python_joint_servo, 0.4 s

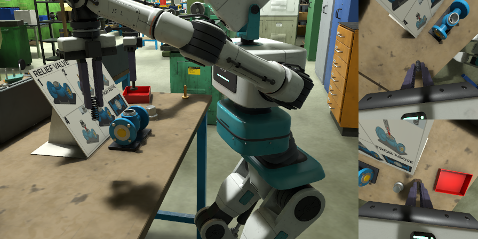R joints 121 66 -95 103 -71 109 -128, 402 -347 143, 0 1 -100, -19 -98 -1, 11. L joints 118 16 -96 50 110 -109 -34, 560 161 204, 0 0 -100, -93 -36 0, 19. Torso joints 256. Base. Camera 549 1021 463, -22 -91 -35, -97 25 -2
right.servo_j([2.119, 1.146, -1.658, 1.804, -1.242, 1.910, -2.242])
right.gripper.move(0.011)
left.servo_j([2.061, 0.283, -1.680, 0.866, 1.920, -1.894, -0.588])
left.gripper.move(0.019)
torso.move(0.256)
base.move(0.000, 0.000, 0.000)

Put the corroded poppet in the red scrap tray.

right.servo_j([2.103, 1.342, -1.642, 1.720, -1.369, 1.995, -2.365])
right.gripper.move(0.000)
left.gripper.move(0.000)
